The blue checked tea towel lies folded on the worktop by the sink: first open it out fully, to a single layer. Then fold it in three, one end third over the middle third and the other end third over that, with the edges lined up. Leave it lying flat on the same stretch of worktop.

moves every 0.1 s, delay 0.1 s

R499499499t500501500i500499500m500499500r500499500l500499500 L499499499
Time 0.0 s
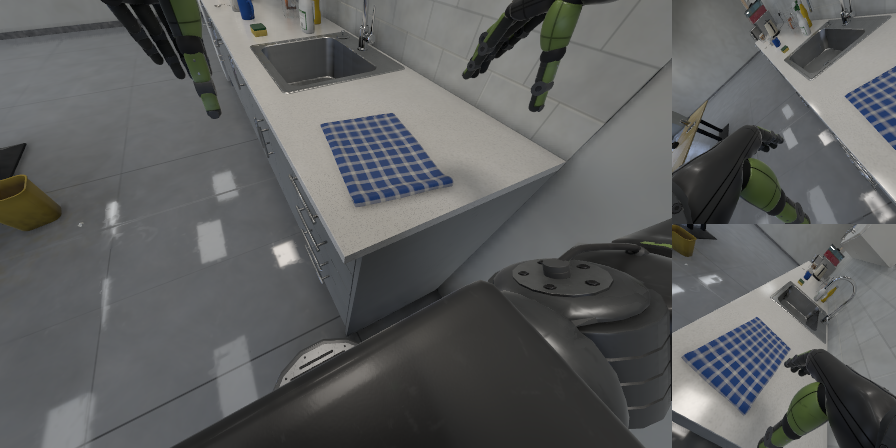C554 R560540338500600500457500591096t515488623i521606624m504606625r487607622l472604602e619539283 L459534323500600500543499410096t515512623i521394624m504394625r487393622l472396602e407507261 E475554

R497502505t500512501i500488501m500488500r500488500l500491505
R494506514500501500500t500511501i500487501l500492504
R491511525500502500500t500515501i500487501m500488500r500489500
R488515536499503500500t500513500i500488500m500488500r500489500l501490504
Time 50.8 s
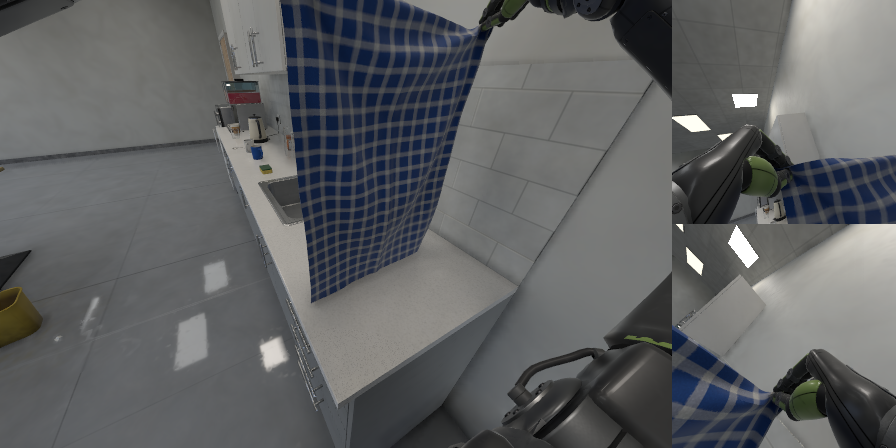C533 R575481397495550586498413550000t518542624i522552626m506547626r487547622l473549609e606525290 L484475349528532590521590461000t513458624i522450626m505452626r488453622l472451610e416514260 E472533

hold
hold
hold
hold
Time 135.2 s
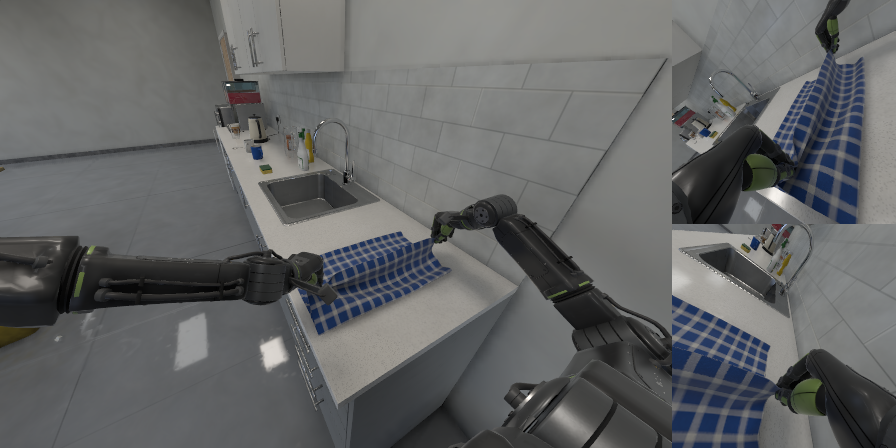C533 R579613392499599511483489598000t516548624i522555627m506543622r488547622l472549609e608591292 L485613345507598518468520407000t517453624i522445627m505451626r488453622l472451609e416536272 E472533

R490506520493500499500e481495529 L489507519492494503500e510516509
R488507521493500499500e467513533 L489507520492494503500e509523510
R484511526492499499500e454519539 L487510525490494503500e511533512
R482512529491499499500e445512543 L485512529489493503500e518540512
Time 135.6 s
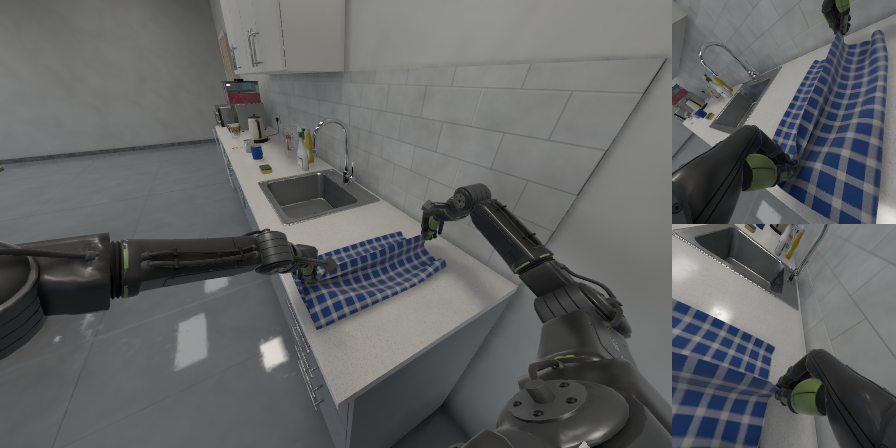C533 R575617401500600499484501599000t516548624i522555627m506543622r488547622l472549609e600587305 L481617354502600506476506403000t517453624i522445627m505452626r488453622l472451609e421542276 E472533

R483511526492499498500e450501537 L486512525490494502500e521538510
R487507518494499498500 L489509517493495501500e519528508
R493502509497500499500 L493504508496497501500e514518504
L497501500
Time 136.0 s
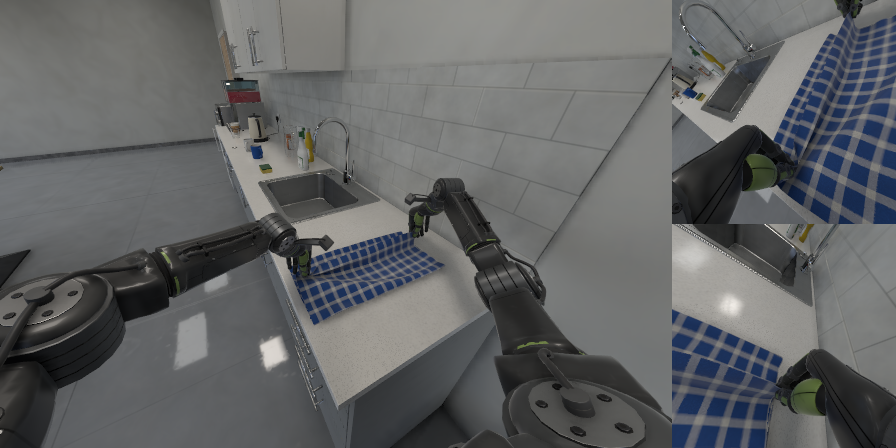C534 R569622411503599486483514598000t516548624i522555627m506543622r488547622l472549609e581588319 L476622364500600492484492402000t517453624i522445627m505452626r488453622l472451609e428556280 E472533

hold
R500498498
R499499499500500500500
hold
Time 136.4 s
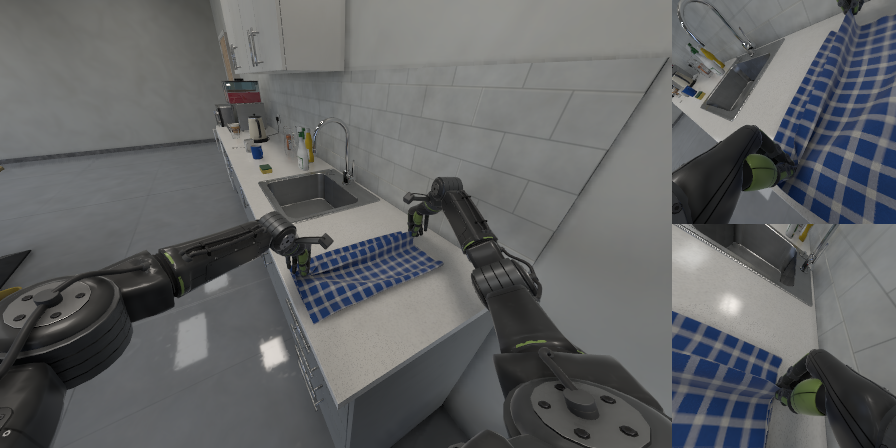C533 R569622412503599487483514598000t516548624i522555627m506543622r488547622l472549609e579588321 L475621364499600492484492402000t517453624i522445627m505452626r488453622l472451609e429558281 E472533

hold
hold
R496501506502500500500 L495501507503499500500
R492505515504500499500 L490505517505498500500
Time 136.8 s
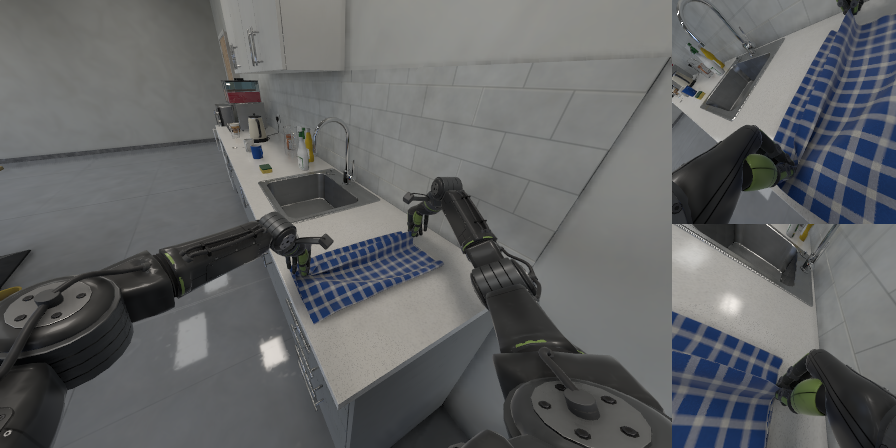C533 R569622412503599487483513598000t516548624i522555627m506543622r488547622l472549609e579588321 L475622365499600492484492402000t517453624i522445627m505452626r488453622l472451609e429558281 E472533

R490507518505500499500 L489508521506498500500
R490506518505500500500 L489507521507498499500e511527501
R492504514505500500500 L491505517506499499500e511528500
R494503509504500499500 L492505511504499500500e513518501
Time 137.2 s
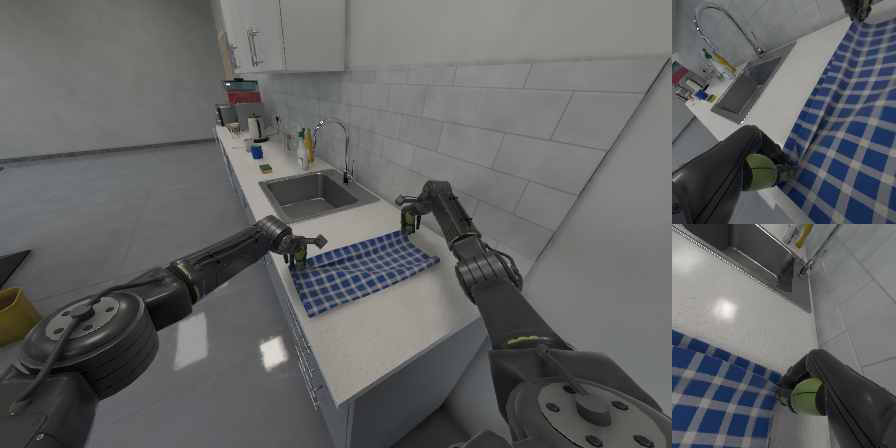C533 R565626421503600493483507598000t516548624i522555627m506543622r488547622l472549609e572586325 L471626374500600501487501401000t517453624i522445627m505452626r488453622l472451609e433566281 E472533

R496502505 L495503507503499500500
R498499502502500500500 L497500503503499500500
R498499500 L498500500
hold
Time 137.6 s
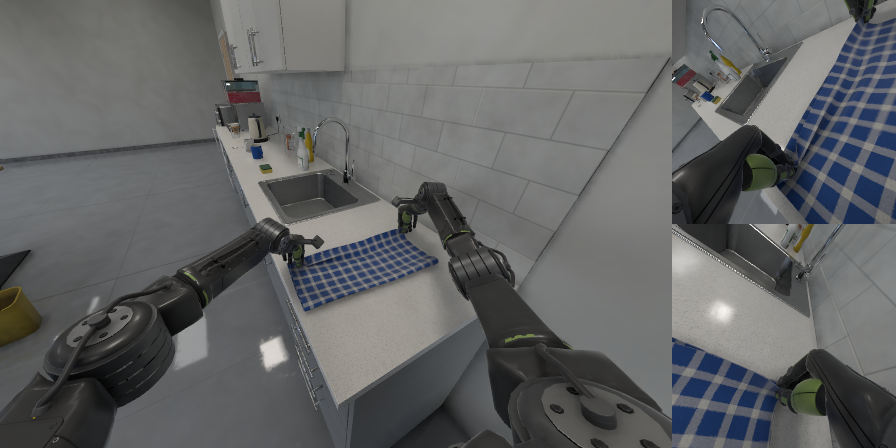C533 R563627424504600497483504598000t516548624i522555627m506543622r488547622l472549609e569585326 L469627378500600505488505401000t517453624i522445627m505452626r488453622l472451609e436570281 E472533

R499498498
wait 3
R500497497 L499498497
R500497496 L499498496
hold
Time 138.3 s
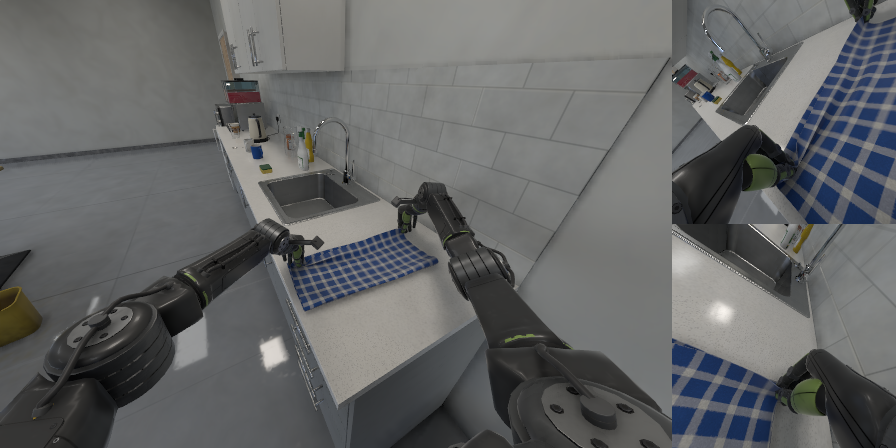C533 R563626424503600497483504598000t516548624i522555627m505543622r488547622l472549609e569585326 L469627378500600505488505401000t517453624i522445627m505452626r488453622l472451609e436570281 E472533

R500498497
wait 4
Ri497474488
Rt503526486i498479491m499498499r499503500l500502501 Lt502471484i497521491m499508494r500497500l499497500
Rt500505496i499494497m499509502r500508500l499509501 Lt499493495i499505497m499495497r500492500l499491501
Rt499484501i500508499m500517503r500518501l499515501 Lt498512500i500492499m499487500r499483500l499484501
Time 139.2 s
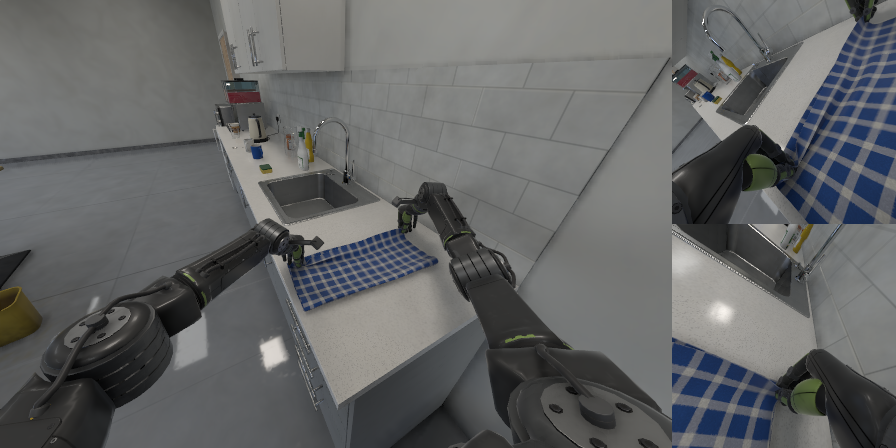C533 R563626424503600497483504598000t516548624i521556627m505543622r488547621l472550609e570585326 L469627378500600505488505401000t517453624i522445627m505452626r488453622l472451609e435570281 E472533

Rt500478501i501511499m499522504r500514500l500516500 Lt498516501i500488500m501483501r500480501l500486500
Rt500474502i500513499m499520504r500508499l501510499 Lt498523500i498487498m501484500r500487500
Ri500509498m499514501r500506500l501506499 Lt499515500i498492499m501491500l501493499
Rt500495500i500506498r500505500l501504499 Lt499507500i499498499m500497500
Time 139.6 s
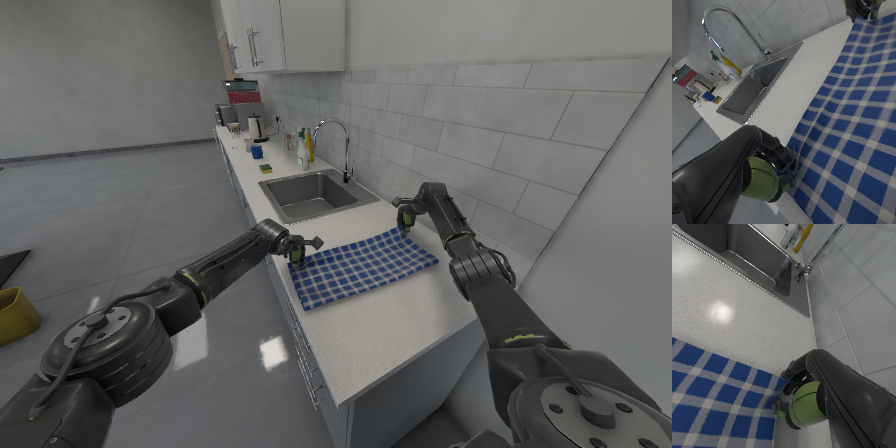C533 R563626424504600497483504598020t515530624i521566626m504563625r487563621l472566610e570585326 L469627378500600505488505401018t516468625i522435626m504436626r487433622l472435610e435570281 E472533

Rt500502500i499500500m500502500 Lt499500500r500499500
Ri500497501m500499500 Lt500498500
hold
R498498500501500501500 L497498499501500499500
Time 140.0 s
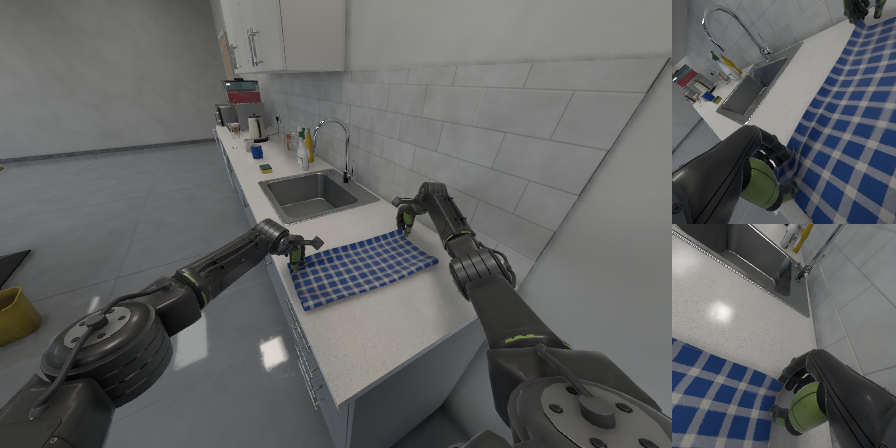C533 R563626424504600497483504598028t515525624i521570625m504569625r487568621l473570609e570585326 L469627378500600505488505401027t515474624i521432625m504433626r487432622l472430609e435570281 E472533

R496497503504500503500 L492497502503500499500
R494496507507500503500 L486497505506500499500
R494496510509500502500 L482497508508501499500
R493496512510500502500 L480496509509500499500
